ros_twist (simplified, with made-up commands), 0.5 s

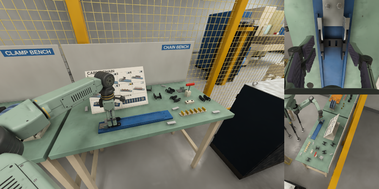R 718 -20 67, 0 0 -100, 100 -10 0, 64. Base. Head -20 31. Camera 240 -31 502, 80 -29 -52, -34 -94 0

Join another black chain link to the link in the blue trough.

twist: {linear: {x: -0.085, y: 0.005, z: 0.036}, angular: {x: 0.00, y: 0.00, z: 0.00}}
gripper: {position: 0.064}
cmd_vel: {linear: {x: 0.000, y: 0.000}, angular: {z: 0.000}}
head: {pan: 0.00, tilt: 0.00}
